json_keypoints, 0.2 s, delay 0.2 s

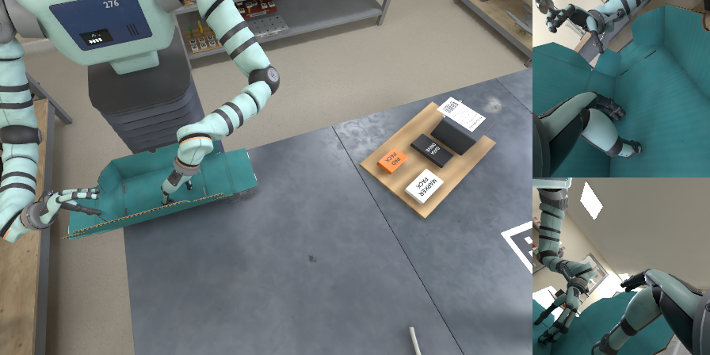R 495 -133 893, 15 91 -39, 7 39 92, 81, tips 11 -18 99, 18 86 105, 3 87 105. L 474 34 775, 0 -1 -100, -44 90 0, 48, tips 13 -8 105, 18 -68 105, 4 -69 105. Base. Camera 868 176 1483, -46 14 -88, 31 95 -2
{"right": {"points": [477.1, -242.3, 940.3, 491.9, -152.7, 847.1, 498.7, -114.0, 939.7], "thumb": [10.7, -18.3, 99.2], "index": [17.9, 86.3, 105.2], "middle": [3.1, 87.2, 105.5]}, "left": {"points": [473.9, 35.0, 894.8, 459.0, 65.0, 774.7, 488.8, 3.7, 775.0], "thumb": [13.3, -8.0, 104.6], "index": [17.7, -67.9, 105.5], "middle": [4.4, -69.5, 105.2]}, "base": [0.0, 0.0, 0.000]}

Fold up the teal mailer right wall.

{"right": {"points": [450.1, -294.8, 940.8, 471.8, -211.2, 843.5, 483.1, -169.1, 934.2], "thumb": [12.7, -11.7, 103.0], "index": [17.8, 89.4, 104.6], "middle": [3.2, 89.7, 105.3]}, "left": {"points": [474.1, 35.4, 883.3, 457.7, 67.2, 763.8, 487.6, 5.9, 762.8], "thumb": [13.1, -9.3, 104.6], "index": [17.7, -70.1, 105.5], "middle": [3.8, -69.9, 107.0]}, "base": [-0.1, -0.3, -0.001]}
